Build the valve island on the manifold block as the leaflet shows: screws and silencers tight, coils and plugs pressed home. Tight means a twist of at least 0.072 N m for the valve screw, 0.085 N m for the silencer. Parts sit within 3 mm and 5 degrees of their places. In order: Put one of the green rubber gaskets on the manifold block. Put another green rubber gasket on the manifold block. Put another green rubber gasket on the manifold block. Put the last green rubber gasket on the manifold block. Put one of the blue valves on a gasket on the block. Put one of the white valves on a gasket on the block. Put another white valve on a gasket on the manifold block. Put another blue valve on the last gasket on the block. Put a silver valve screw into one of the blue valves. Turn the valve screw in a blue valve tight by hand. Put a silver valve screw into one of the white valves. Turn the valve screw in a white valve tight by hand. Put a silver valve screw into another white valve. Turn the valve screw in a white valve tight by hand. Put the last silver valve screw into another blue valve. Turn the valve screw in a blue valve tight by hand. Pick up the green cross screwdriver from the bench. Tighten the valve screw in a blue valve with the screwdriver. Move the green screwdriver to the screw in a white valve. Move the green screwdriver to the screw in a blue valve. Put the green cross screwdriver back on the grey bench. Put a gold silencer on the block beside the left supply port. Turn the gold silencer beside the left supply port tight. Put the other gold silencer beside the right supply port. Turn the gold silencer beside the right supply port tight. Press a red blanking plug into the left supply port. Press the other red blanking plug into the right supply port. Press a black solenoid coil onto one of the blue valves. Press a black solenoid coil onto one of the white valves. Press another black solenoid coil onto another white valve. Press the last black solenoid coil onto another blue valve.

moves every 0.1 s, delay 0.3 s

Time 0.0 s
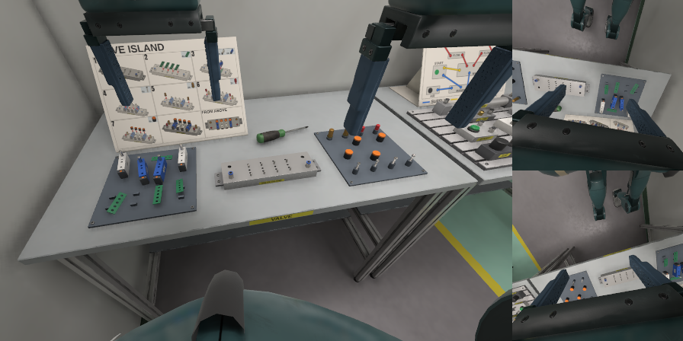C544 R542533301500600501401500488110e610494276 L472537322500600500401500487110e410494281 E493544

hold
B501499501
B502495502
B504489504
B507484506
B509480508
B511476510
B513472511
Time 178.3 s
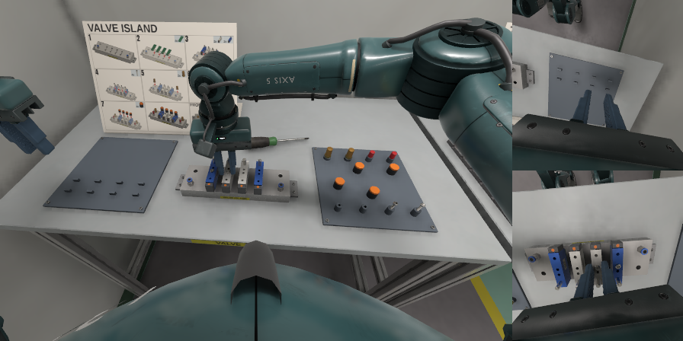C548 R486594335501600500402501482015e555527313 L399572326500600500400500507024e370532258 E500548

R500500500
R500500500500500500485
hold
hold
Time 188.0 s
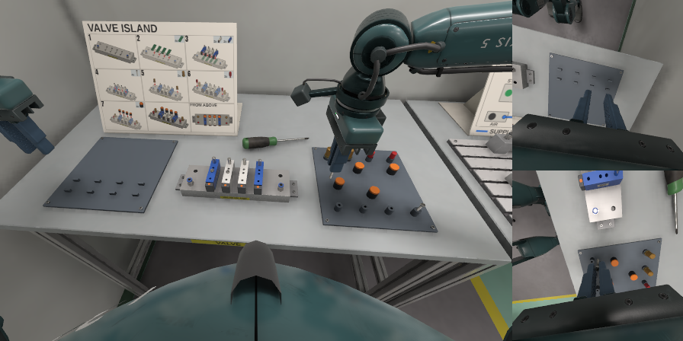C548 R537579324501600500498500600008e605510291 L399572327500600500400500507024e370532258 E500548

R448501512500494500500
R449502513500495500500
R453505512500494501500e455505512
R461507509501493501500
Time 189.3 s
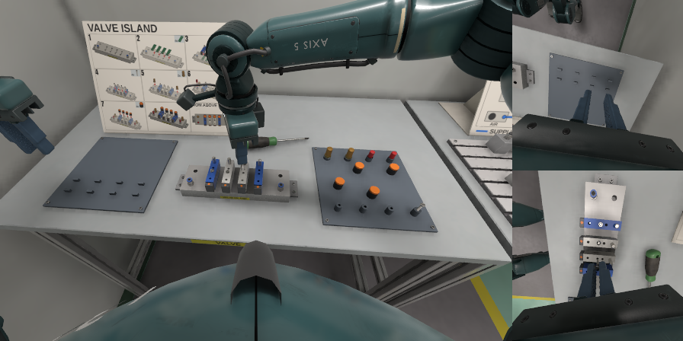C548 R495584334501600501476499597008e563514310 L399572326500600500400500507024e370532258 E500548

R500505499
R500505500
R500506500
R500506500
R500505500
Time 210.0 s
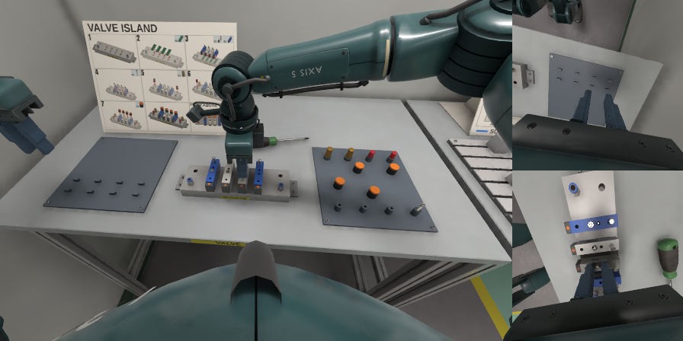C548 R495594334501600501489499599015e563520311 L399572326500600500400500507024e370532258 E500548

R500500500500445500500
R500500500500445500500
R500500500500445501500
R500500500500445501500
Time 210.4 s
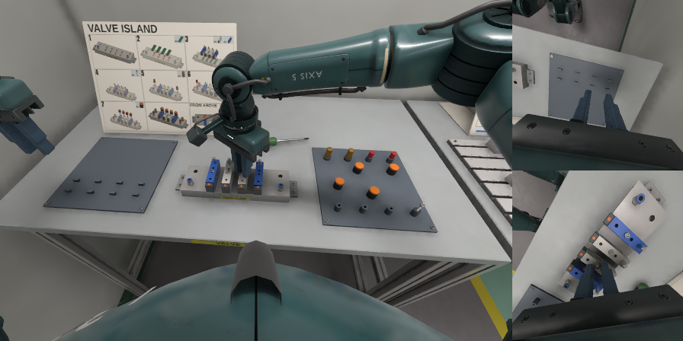C548 R495594334501600500419500559015e563523312 L399573327500600500400500507024e370532258 E500548

R500500500500445500500e500502500
R500500500500446500500
R500500500500449500500
R500500500500468500500
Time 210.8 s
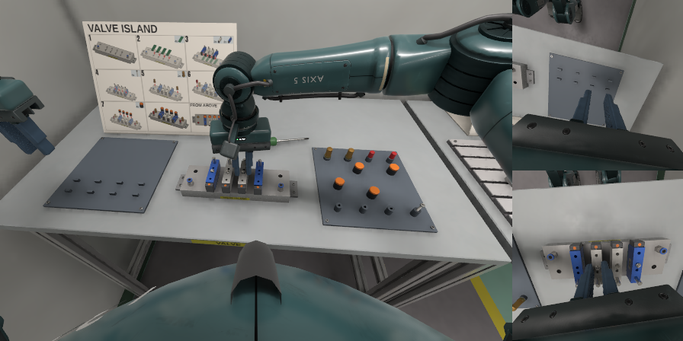C548 R495594334500600500402500480015e565527312 L399573326500600500400500507024e370532258 E500548

hold
R500500500
R500500500500500500485
hold
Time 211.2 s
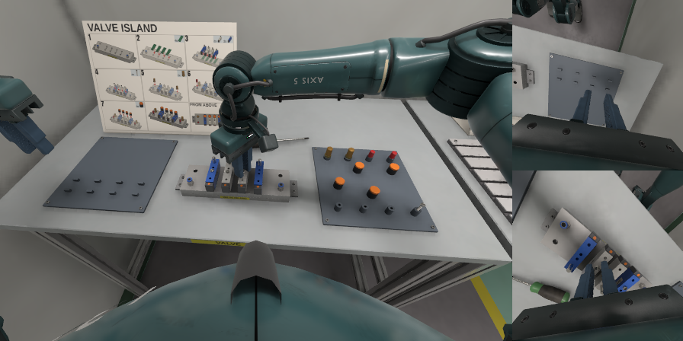C548 R495594334500600500437501423015e565528312 L399572326500600500400500507024e370532258 E500548

hold
hold
R500500500500504500500
R500500500500523500500
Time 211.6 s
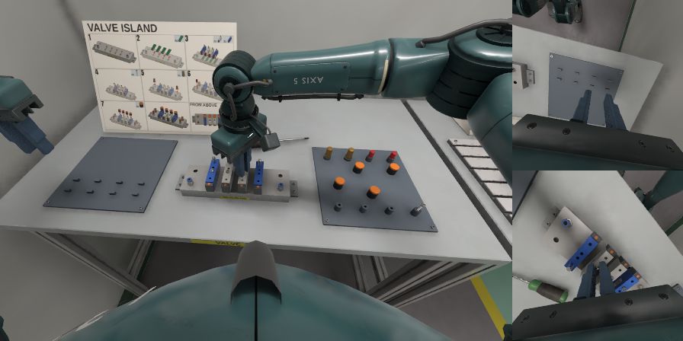C548 R495594334500600501438501422008e565528312 L399572326500600500400500507024e370532258 E500548

R500500500500544500500
R500500500500553500500
R500500500500554499500e498492499
R500500500500554499500
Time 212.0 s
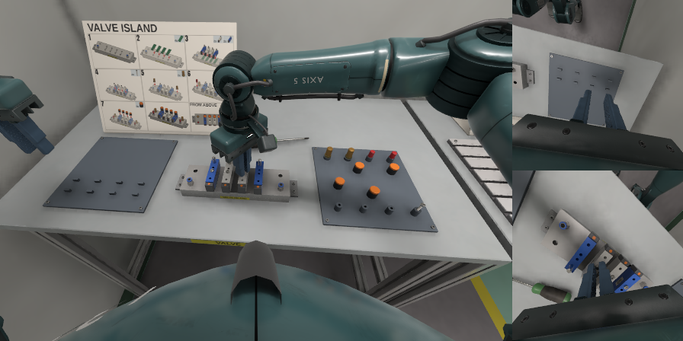C548 R495594334500600501427501432007e565527312 L399572326500600500400500507024e370532258 E500548

R500500500500554500500
R500500500500555500500
R500500500500555500500
R500500500500555500500e498490498
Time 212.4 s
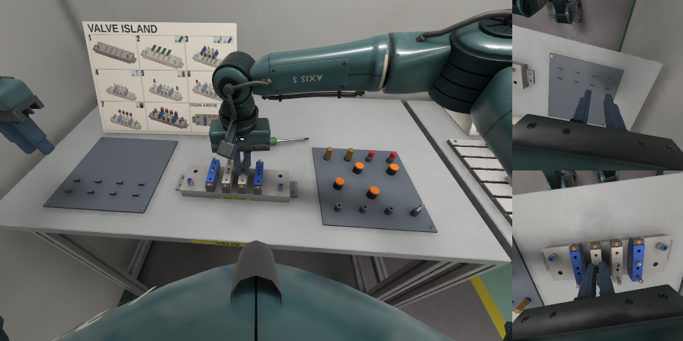C548 R495594334501600500400501505007e564525312 L399573327500600500400500507024e370532258 E500548

R500500500500554500500
R500500500500554499500
R500500500500555499500
R500500500500555500500
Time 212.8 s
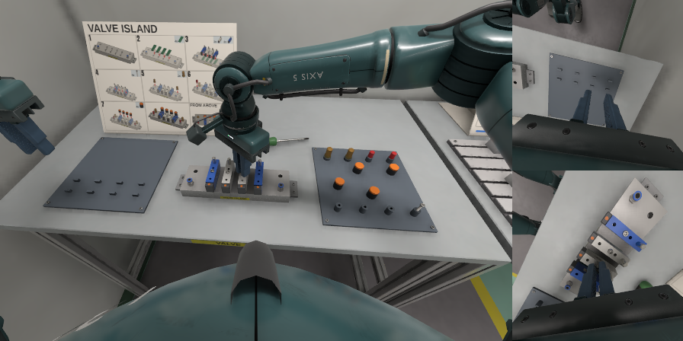C548 R495594334500600500437500578007e564522312 L399573326500600500400500507024e370532258 E500548

R500500500500554500500
R500500500500554499500
R500500500500555499500e494489497
R500500500501555500500
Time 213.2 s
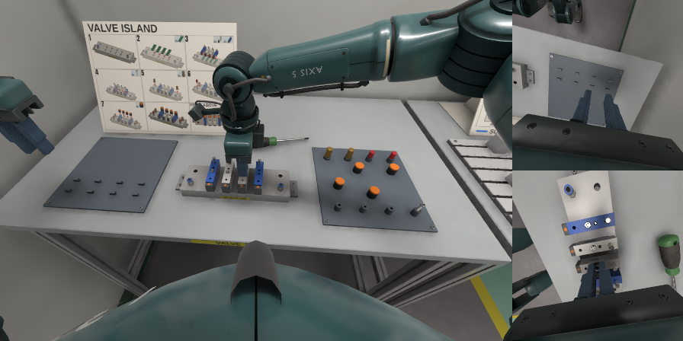C548 R495594334500600500515500599007e563519311 L399572326500600500400500507024e370532258 E500548

R500500500501554500500
R500500500500555499500
R500500500500555499500
R500500500500555499500
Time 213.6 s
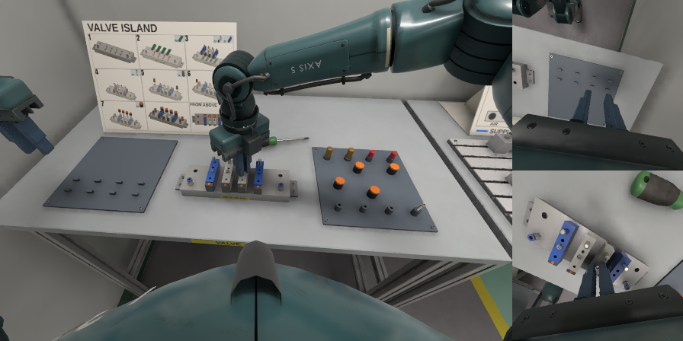C548 R495593334500600500583500556007e561515310 L399572326500600500400500507024e370532258 E500548

R500500500500555500500
R500500500500554500500e491486495
R500500500500555499500
R500500500500555499500
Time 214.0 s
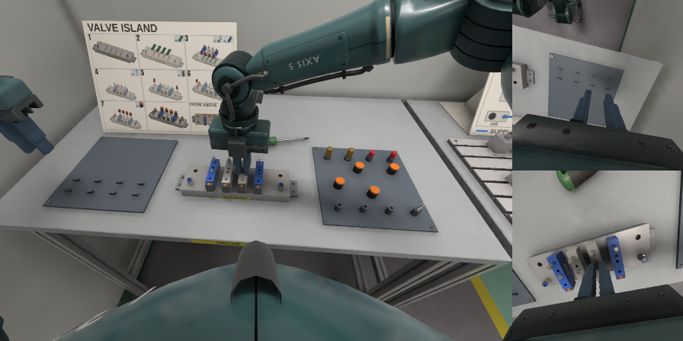C548 R495593334500600500597500477007e559511309 L399572327500600500400500507024e370532258 E500548

R500500500500554499500
R500500500500555500500
R500500500500551500500
R500500500500531500500
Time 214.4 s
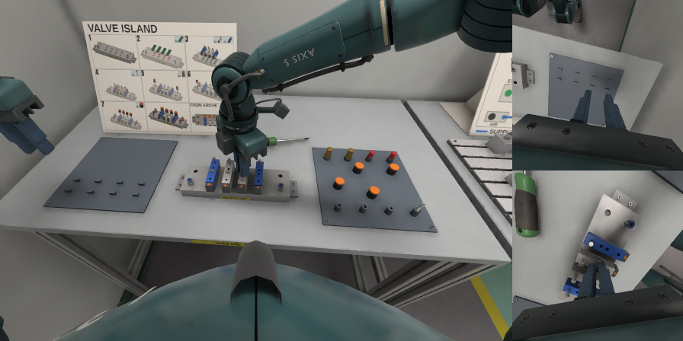C548 R495594334500600500549500413007e555506306 L399573327500600500400500507024e370532258 E500548

R500500500500511499500
hold
hold
R500500500500476500510
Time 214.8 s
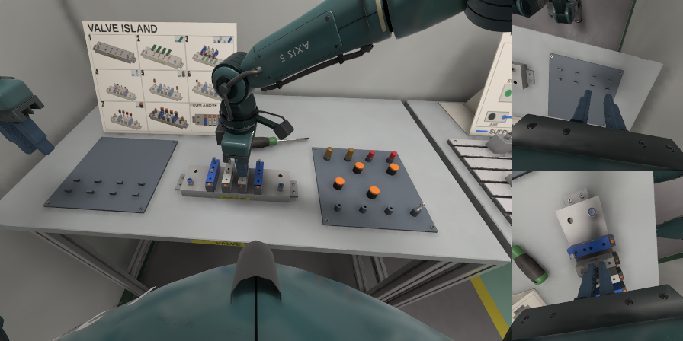C548 R495594334500600500483500401007e551501304 L399573326500600500400500507024e370532258 E500548

R500500500500453501508
R500500500500446501500
R500500500500446500500
R500500500500445500500
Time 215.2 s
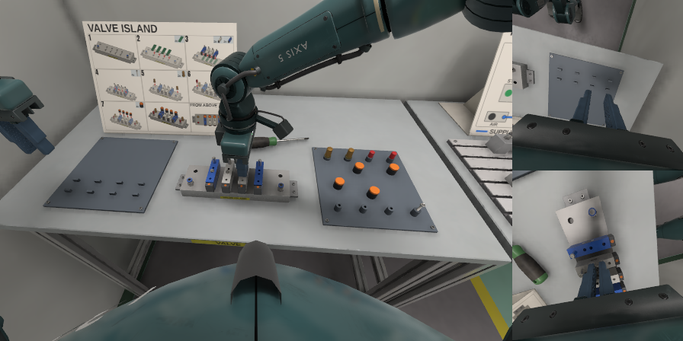C548 R495594334501600500495500400010e552502304 L399573326500600500400500507024e370532258 E500548

R500500501500445500500
R500500500500446500500
R500500500500446500500
R500500500500445500500
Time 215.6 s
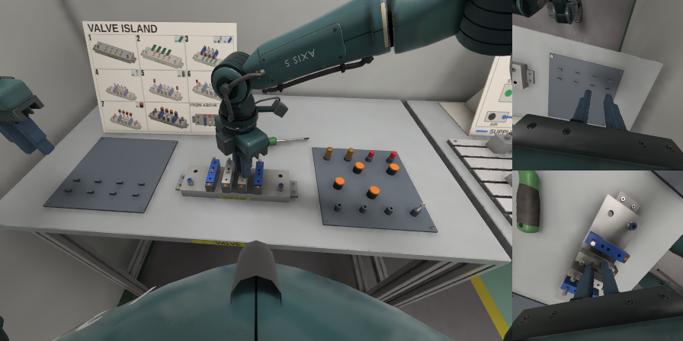C548 R495594334500600500570500429015e557508307 L399573326500600500400500507024e370532258 E500548

R500500500499445500500e505510503
R500500500499445500500
R500500500500446501500
R500500500500446501500
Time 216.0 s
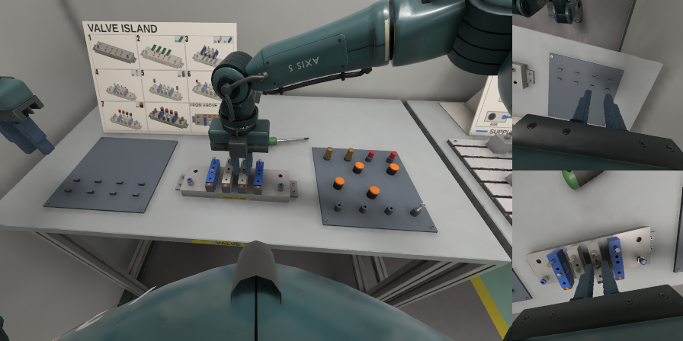C548 R495594334501600501600499504015e560513309 L399572326500600500400500507024e370532258 E500548

R500500499500445500500e502507502
R500500500500445500500
R500500500499446500500
R500501500499445500500
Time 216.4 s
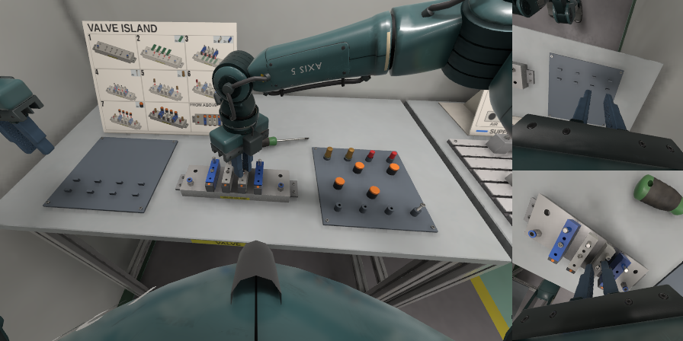C548 R495594334500600500565499576015e562517311 L399572326500600500400500507024e370532258 E500548

R500500500500445501500e503505501
R500500500500445501500
R500500500500446500500
R500501500500445500500
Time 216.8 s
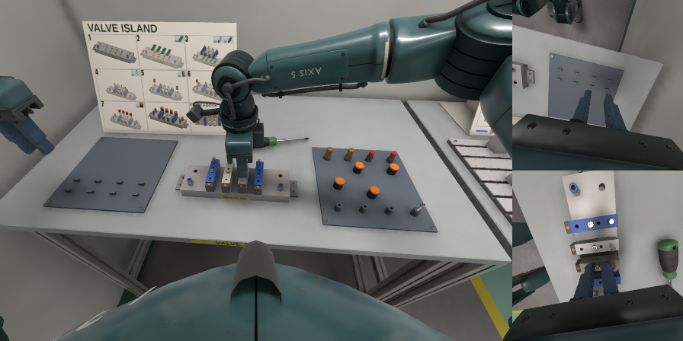C548 R495594334501600500488500599015e563521311 L399572326500600500400500507024e370532258 E500548

R500500500500445500500
R500500500499446500500
R500500500499446500500e501502500
R500500500500446501500
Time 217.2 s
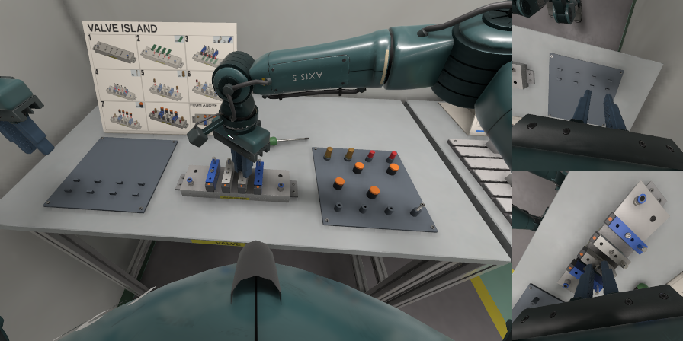C548 R495594334501600501418500558015e564524312 L399572326500600500400500507024e370532258 E500548

R500500500500445501500
R500500500500445500500
R500500500500449500500
R500500500500468500500
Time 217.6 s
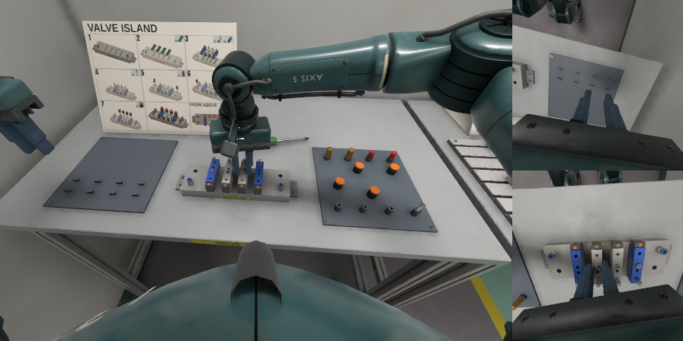C548 R495594334500600500402501479015e564526312 L399572326500600500400500507024e370532258 E500548

hold
hold
R499500500500500500485
hold
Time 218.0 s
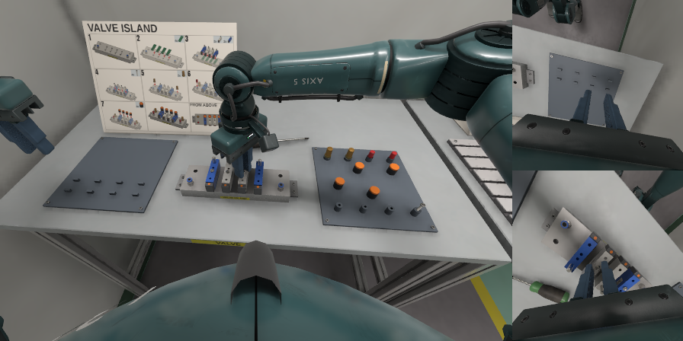C548 R495594334501600500438501422015e565528313 L399572326500600500400500507024e370532258 E500548

hold
hold
hold
hold
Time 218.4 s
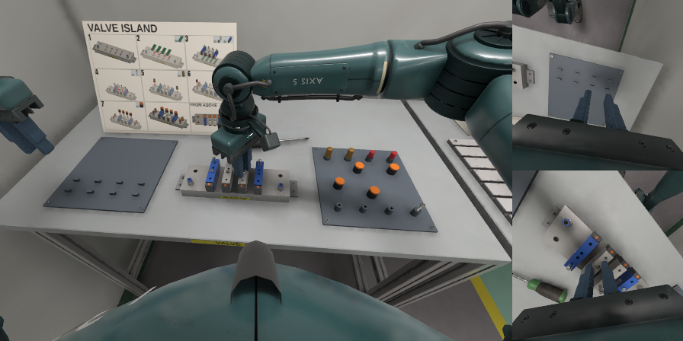C548 R495594334501600500439501421015e565528313 L399572326500600500400500507024e370532258 E500548

hold
hold
R500501500500504500500
R500501500500523500500
R500501500500543500500
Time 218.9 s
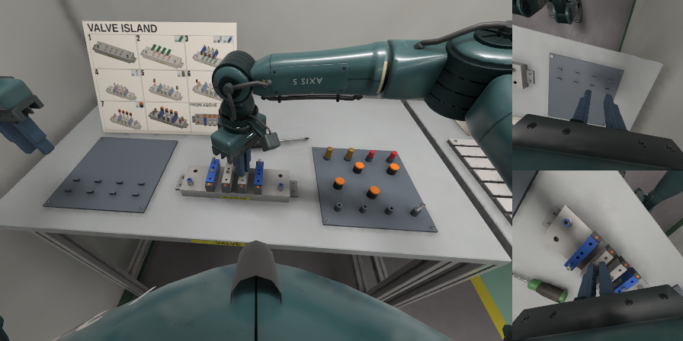C548 R495594334501600500439501421007e565528313 L399572326500600500400500507024e370532258 E500548

R500501500500553500500e499493499
R500501499500555499500
R500501499500555499500
R500501499500554500500
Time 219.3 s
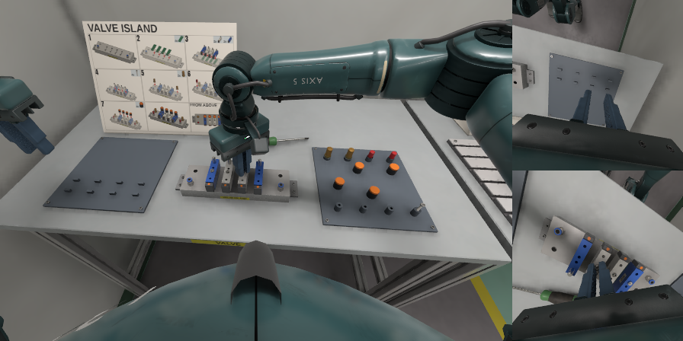C548 R495594334501600500416501446007e565528313 L399572327500600500400500507024e370532258 E500548

R500501499500554500500
R500501499500555500500
R500500499500555500500e497492499
R499500500500555500500
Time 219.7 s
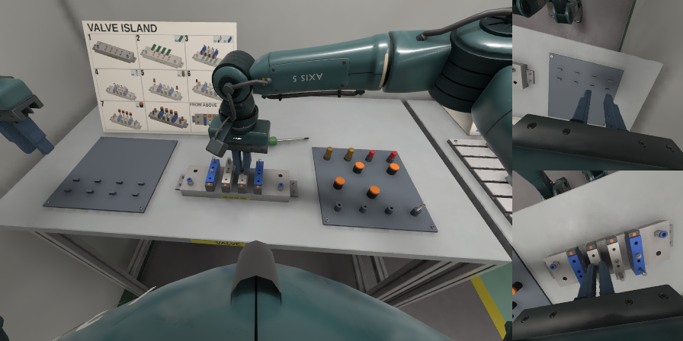C548 R495594334501600500403501525007e564525312 L399572326500600500400500507024e370532258 E500548

R499501500500555500500
R499500500500554500500
R499500500500554500500
R499501500500555499500e495491498
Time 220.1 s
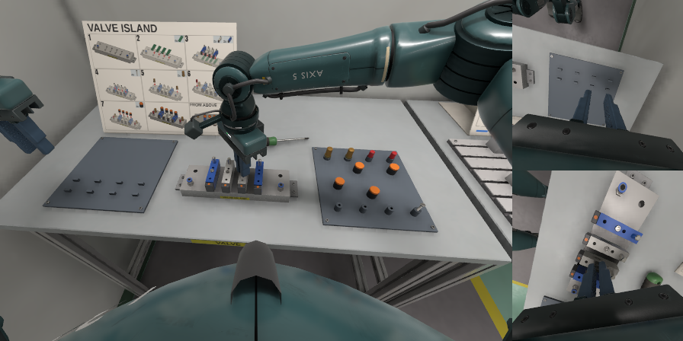C548 R495594334501600500454500589007e563522312 L399572327500600500400500507024e370532258 E500548

R499501500500554499500
R499501500500554500500
R500501500501555500500
R500501500501555500500
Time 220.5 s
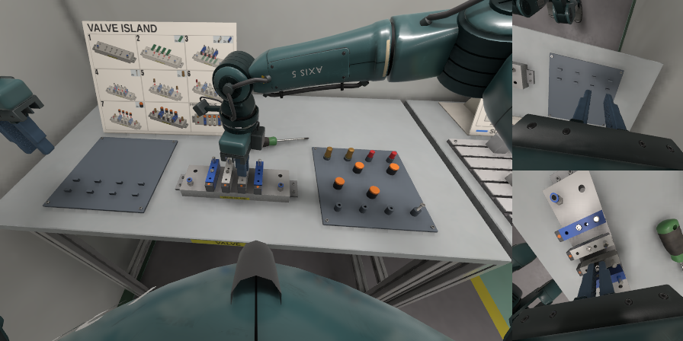C548 R495594334501600500534500594007e562519311 L399572327500600500400500507024e370532258 E500548

R500501500500555500500e494488497
R500501501500555499500
R500501501500554499500
R500501501500554499500
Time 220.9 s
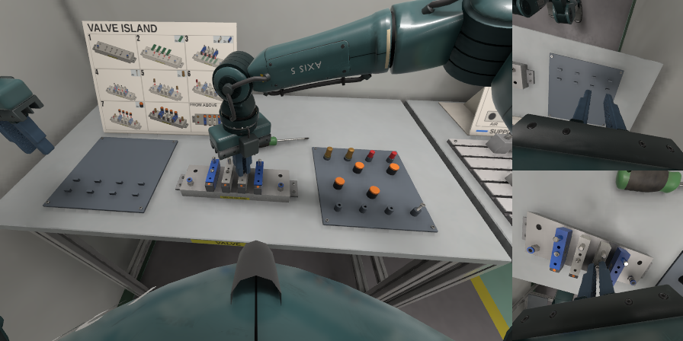C548 R495594334500600500592500539007e561515310 L399572326500600500400500507024e370532258 E500548

R500501501500555499500
R500501501501555499500
R500501501501555499500
R501501501500554500500
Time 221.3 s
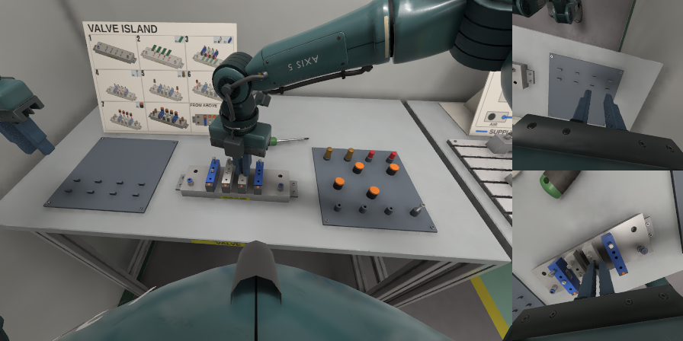C548 R495594334500600500591500459007e558511309 L399573327500600500400500507024e370532258 E500548

R501501501500554500500
R501501501500551499500
R501501500500532499500
hold
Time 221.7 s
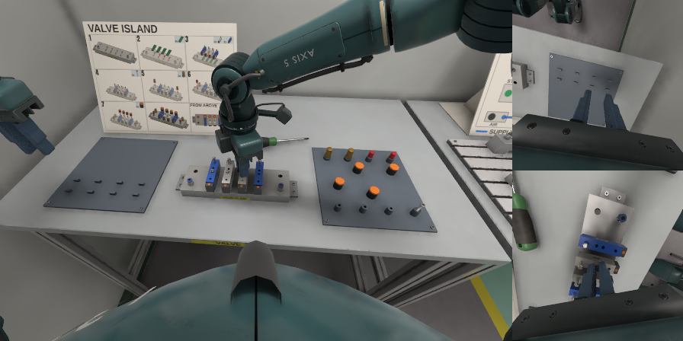C548 R495594334500600500531500405007e555506307 L399573327500600500400500507024e370532258 E500548

hold
hold
R501501500500477500510
R501501500500454500508
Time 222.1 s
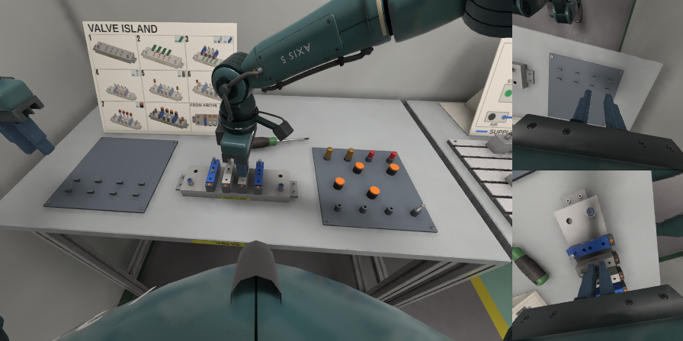C548 R495594334500600500483500401007e553503305 L399573326500600500400500507024e370532258 E500548

R500500500500446500500
R499499500500446500500
R500500501500446500500
R500500500500446500500e505510504
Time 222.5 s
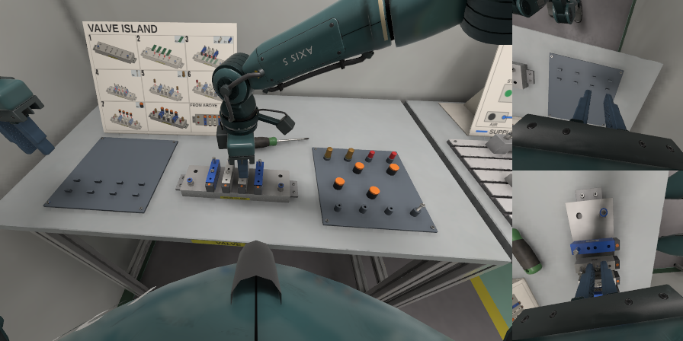C548 R495594334500600500516500401015e554505306 L399573326500600500400500507024e370532258 E500548

R500500500500446500500
R500500500500446501500
R500500500499446500500
R500500500500446500500
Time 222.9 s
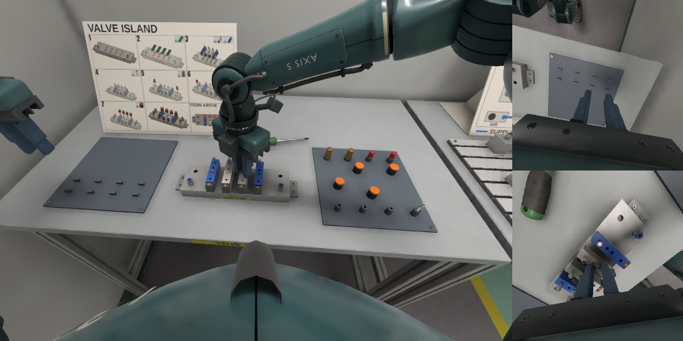C548 R495594334501600500583500445015e558510308 L399573326500600500400500507024e370532258 E500548

R500500500500446501500
R500500500500446500500e503507502
R500500500500446500500
R499500500500446500500
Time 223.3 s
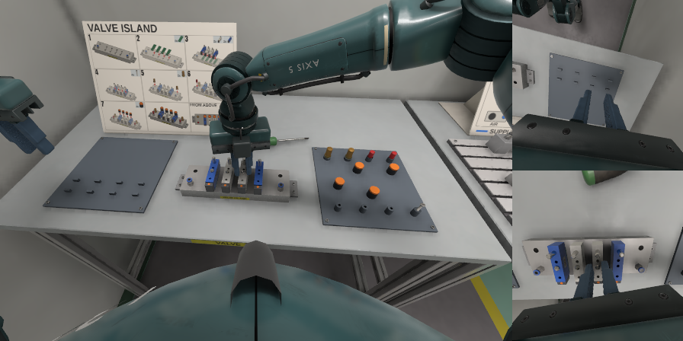C548 R495594334501600500597499523015e560515310 L399572326500600500400500507024e370532258 E500548

R500500500499446500500
R500500500499446500500
R500500500500446501500e503505501
R500500500500446501500
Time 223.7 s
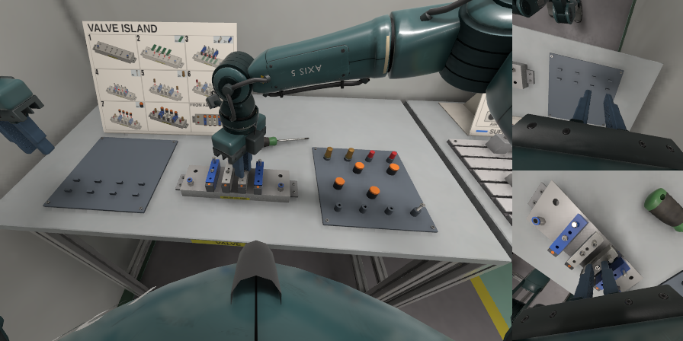C548 R495594334501600501549499587015e562519311 L399572327500600500400500507024e370532258 E500548

R500500500500445500500
R500500500500446500500
R500500500500446500500
R500500500500446500500
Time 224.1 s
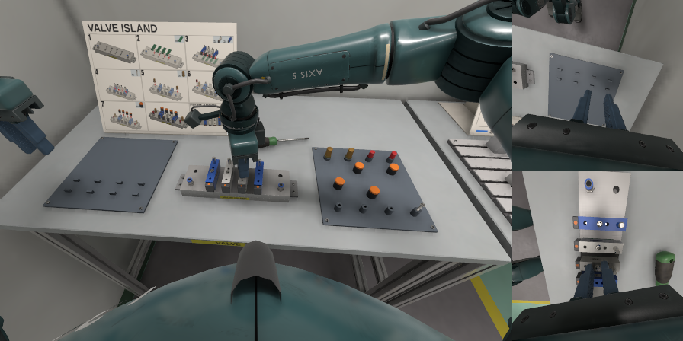C548 R495594334500600500470500595015e563522312 L399572326500600500400500507024e370532258 E500548

R500501500499446500500e500505501
R500500500499446500500
R500500500500446501500
R500500500500446501500
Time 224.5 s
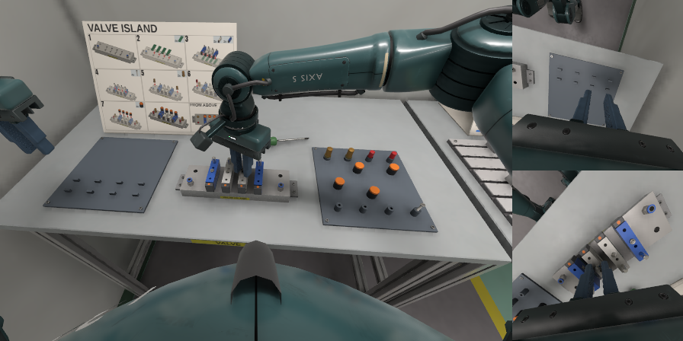C548 R495594334501600501410500543015e564525312 L399572326500600500400500507024e370532258 E500548

R500500500500446500500
R500500500500450500500e499500500
R500500500500469500500
R500500500500489500500
